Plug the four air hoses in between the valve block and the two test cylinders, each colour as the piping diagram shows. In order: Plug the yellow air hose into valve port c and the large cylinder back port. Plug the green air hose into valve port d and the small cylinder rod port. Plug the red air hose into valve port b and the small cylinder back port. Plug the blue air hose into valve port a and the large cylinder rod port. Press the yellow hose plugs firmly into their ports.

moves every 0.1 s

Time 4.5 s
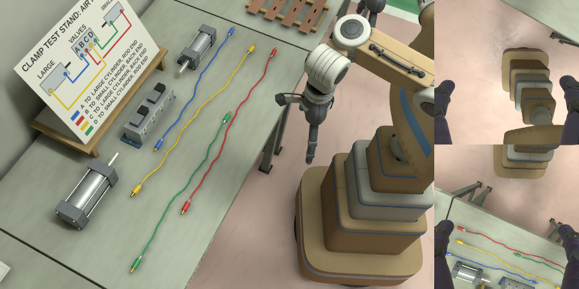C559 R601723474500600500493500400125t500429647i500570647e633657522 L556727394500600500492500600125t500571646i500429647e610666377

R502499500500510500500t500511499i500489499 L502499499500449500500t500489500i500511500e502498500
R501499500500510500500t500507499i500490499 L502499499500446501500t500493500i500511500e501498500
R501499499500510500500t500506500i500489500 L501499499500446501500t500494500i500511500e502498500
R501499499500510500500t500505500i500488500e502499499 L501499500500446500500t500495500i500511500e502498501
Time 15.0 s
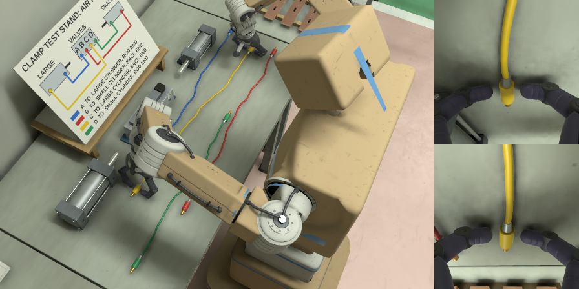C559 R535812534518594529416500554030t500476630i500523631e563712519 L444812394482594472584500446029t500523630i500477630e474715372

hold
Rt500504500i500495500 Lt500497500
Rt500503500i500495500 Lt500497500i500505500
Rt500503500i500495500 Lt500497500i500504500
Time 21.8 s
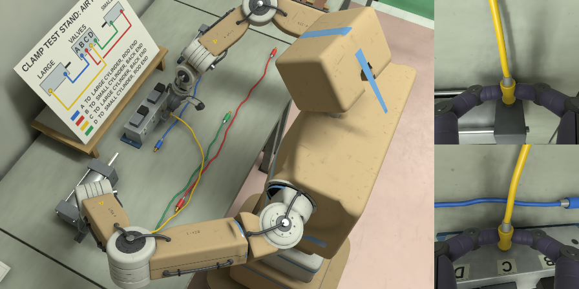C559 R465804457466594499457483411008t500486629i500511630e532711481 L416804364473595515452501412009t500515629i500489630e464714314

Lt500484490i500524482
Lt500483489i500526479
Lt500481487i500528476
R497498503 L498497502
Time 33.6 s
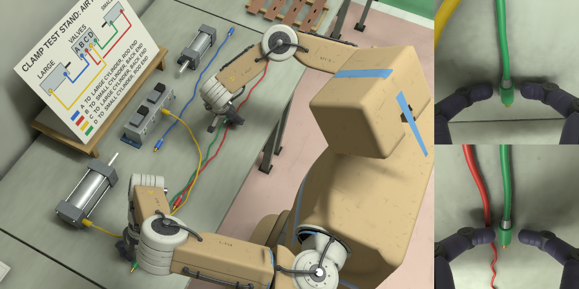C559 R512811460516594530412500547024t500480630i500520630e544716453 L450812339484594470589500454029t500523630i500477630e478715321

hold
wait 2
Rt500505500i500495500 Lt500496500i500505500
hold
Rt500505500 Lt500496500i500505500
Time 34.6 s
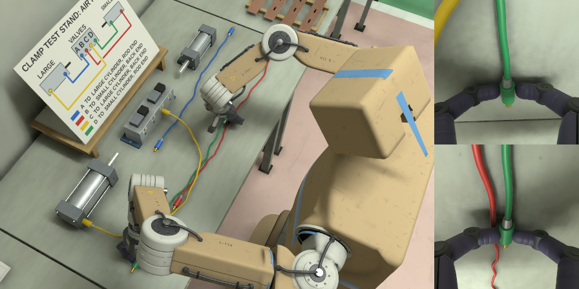C559 R513811460516594530412500547011t500486630i500513631e544716454 L450812339484594470589500454015t500517630i500486630e478715321

Rt500510493i500483489 Lt500496500i500505500
Rt500515490i500476483 Lt500498498i500506497
Rt500516490i500476483 Lt500490493i500517488
Rt500516489i500475482 Lt500483488i500526479
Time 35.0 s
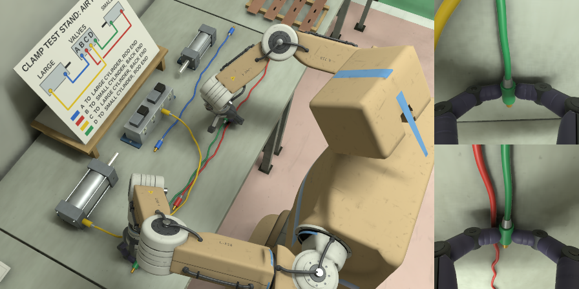C559 R513811460516594530412500547010t500486630i500513630e544716454 L450812339484594470589500454011t500516629i500489630e478715321

Rt500517489i500474482 Lt500481487i500527478
R502494500500498500500t500516489i500475483 L502493500500501500500t500483490i500524484
R501485499500495500500 L502483501500504500500t500488494i500520489
R501473498500492501500t500517488 L503470502499508500500t500491496i500515493
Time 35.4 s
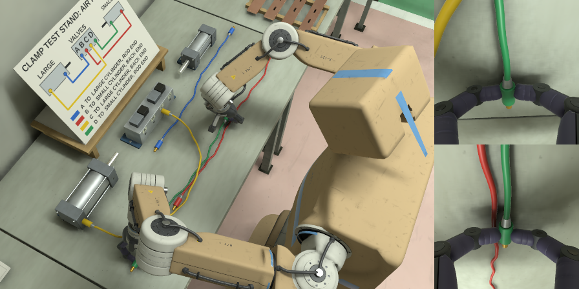C559 R512808459515594531410500544009t500486631i500512631e545714454 L449809339484594470588500452009t500514629i500489629e479713320

R501464498500491501500t500516489i500477484e507471504 L504461502498510500500t500492496i500514493e506472498
R501456498499488501500t500512492i500482489e510465503 L504453503498512499500e509464500
R500451497499486502500t500511493i500484490e513460500 L503449503498514499500e512460500
R500450496499486502500t500513492i500481488e515458497 L503449504498514499500t500489494i500517489e514463499
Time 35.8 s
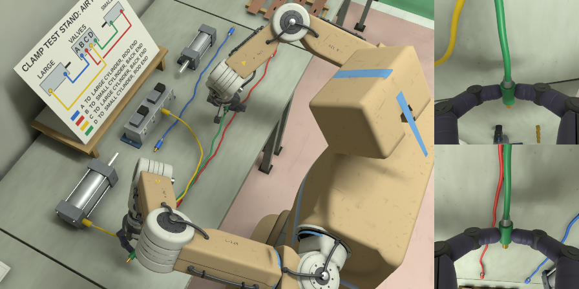C559 R512792458507594532404498528009t500486631i500512631e549699456 L450791340479594471578498437010t500515629i500489630e482699318

R500449496500486501500t500515490i500478485e517461495 L503449504498514499500t500487492i500520487e518461500
R500453497500487501500t500513492i500481488e516469497 L504453503498513499500t500489494i500517490e518466500
R500460497499489501500t500515490i500478485e514475496 L504459502498511500500t500487492i500520487
R500466498499491500500t500514490e514476492 L503465503499509500500t500491495i500515491
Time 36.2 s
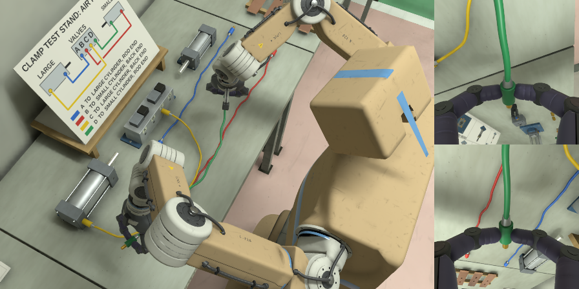C559 R511772457499595532401496509009t500486631i500512631e557684455 L451772342474593474565496424009t500515629i500489630e489684316

R500471498500492500500t500511493i500484490e512480491 L502471503499507499500i500514492e514481503
R500479498500495501500e508487494 L502479502499505499500e512485505
Le506493504
hold
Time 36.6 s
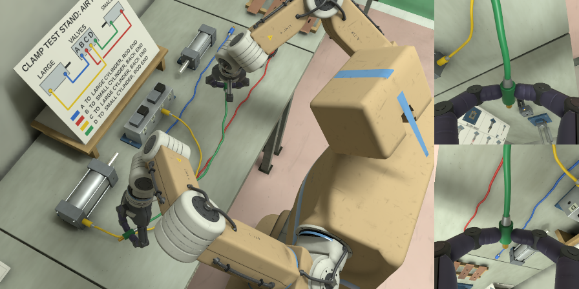C559 R510764456495595532400495501009t500486631i500512631e561678453 L451764343473593475558495419009t500515629i500489630e494678316

L501499500
R502499500
hold
hold
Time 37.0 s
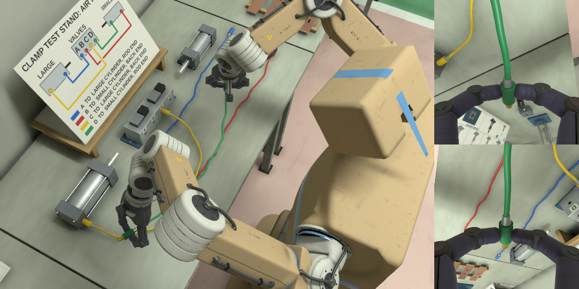C559 R510764456496595532400495502009t500486631i500512631e561678453 L451764343473593475559495419009t500515629i500489630e494678316

hold
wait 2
R501499500500499500500 B500499500
B502493500
B506483500
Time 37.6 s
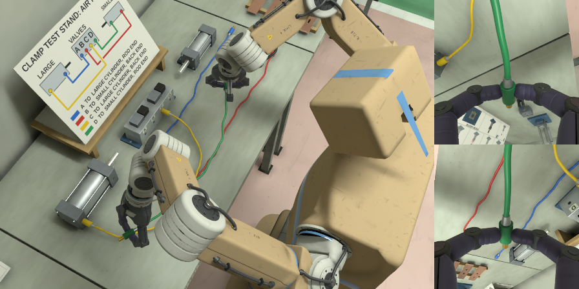C559 R510764457496595532400495501009t500486631i500512631e561678454 L451764343473593475559495419009t500515629i500489630e494678318

B511472500
B515461500
B518452500
B520445499
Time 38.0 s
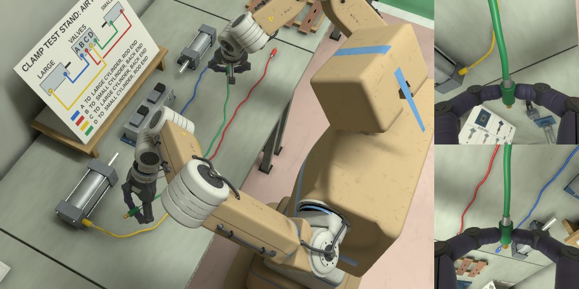C559 R512764474496595532400495501009t500486631i500512631e563678471 L453764360473593475559495419009t500515629i500489630e496678334

B522440499
B523438500
B523437500
B522439499
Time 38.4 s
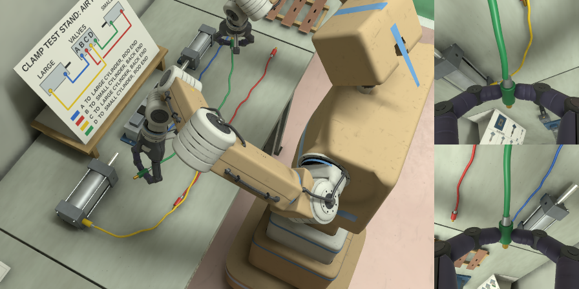C559 R516764501496595532400495501009t500486631i500512631e567678497 L457764387473593475559495419009t500515629i500489630e499678361

B521444499
B519450499
B515458500
B511469500
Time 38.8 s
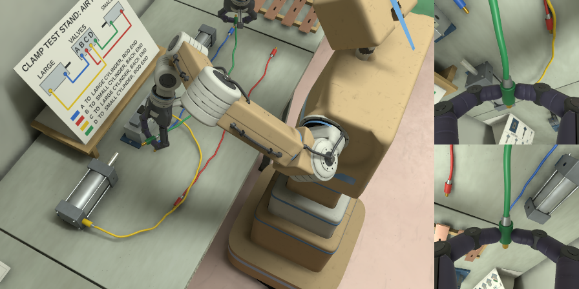C559 R519764524496595531400495501009t500486631i500512631e570678520 L459764410473593474558495419009t500515629i500489630e502677383

B507481500
hold
hold
R501498498
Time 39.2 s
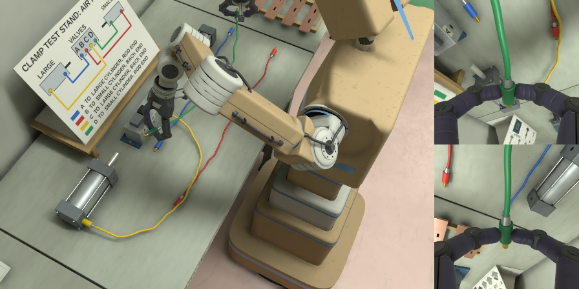C559 R520764528496595532400495501009t500486631i500512631e570677525 L460764415473593475558495419009t500515629i500489630e502677388

hold
hold
hold
hold
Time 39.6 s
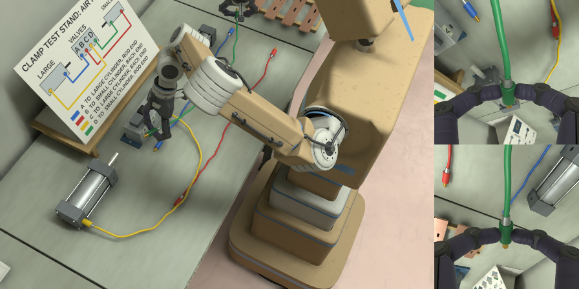C559 R520764528496595532400495501009t500486631i500512631e570678525 L460764415473593475558495419009t500515629i500489630e502678388

hold
hold
R498499489500492501500 L511498512499508500500
R495499479499485502500 L521498525498515500500
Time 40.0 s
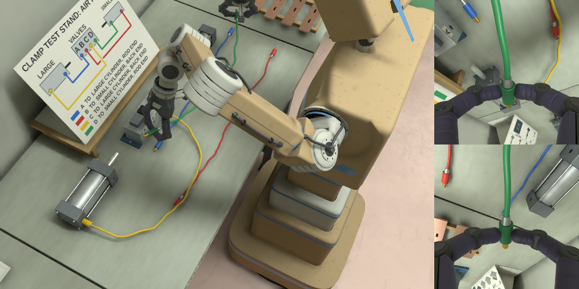C559 R519764526494595531400495497009t500486631i500512631e570677525 L461764417472593476555494417009t500515629i500489630e503677389

R494498474499481502500 L526498530498519500500
R494498473499480503500t500510494i500483489 L526499530498519499500
R494498473499481503500 L525499530498519499500
R493499474499481502500t500511493i500482488 L524499530498519499500e511496519
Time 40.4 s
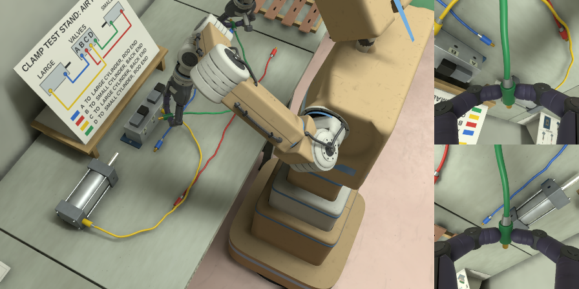C559 R516764515483595527405491470009t500486631i500512631e571676523 L471764429467592481531491405009t500515629i500489630e506675396

R493500475499481502500t500510494i500483489 L524499530498519499500
R493502477499481502500 L524500529498519499500
R493504481499481503500e499500500 L521502526498519499500
R493507483499481503500 L518506526498519499500
